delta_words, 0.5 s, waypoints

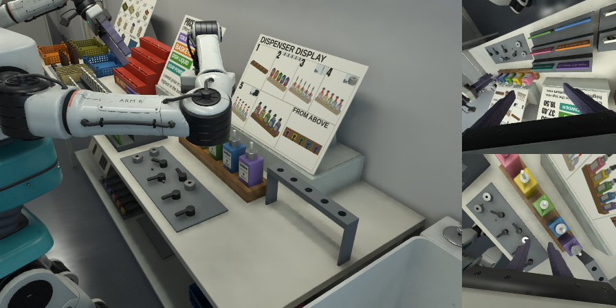R -57 461 880, 0 100 0, 98 0 -21, 46. L -356 355 1237, 59 77 -22, -32 48 81, 128. Base. Camera 1445, 0 51 86, 100 0 0

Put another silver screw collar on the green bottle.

R left 60 down 96 near 26 ccw 30 open 3 L right 0 B500500500
